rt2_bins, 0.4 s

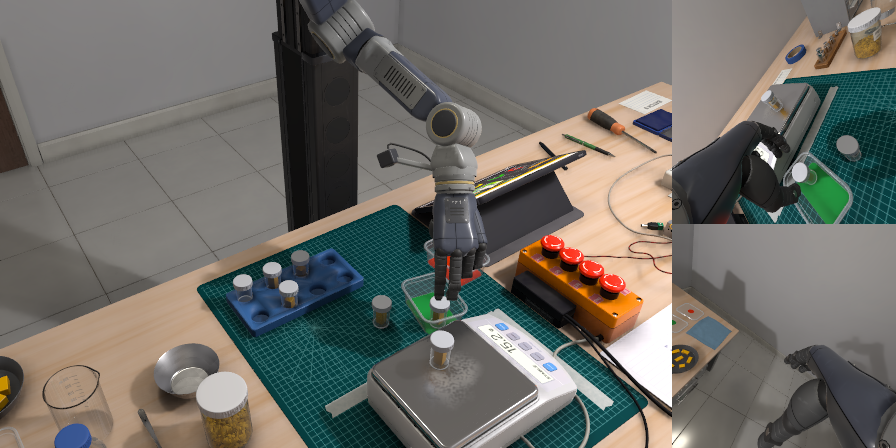R 553 4 1233, 0 0 -100, 100 0 0, 96, tips 15 -12 123, 21 106 124, 4 106 125, -13 107 122, -28 104 102. L -7 541 848, 3 4 -100, -56 -83 -5, 45, tips 15 -17 124, 24 -77 125, 6 -77 125, -10 -40 66, -22 -39 60. Camera 526 1062 1516, -43 -67 -61, -83 55 -1

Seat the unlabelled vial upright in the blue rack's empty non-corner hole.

0 128 128 128 128 128 128 0 128 128 128 128 128 128 128 128 128 128 128 128 128 128 128 127 128 124 128 128 128 134 128 128 128 128 128 128 128 128 128 128 128 128 128 128 128
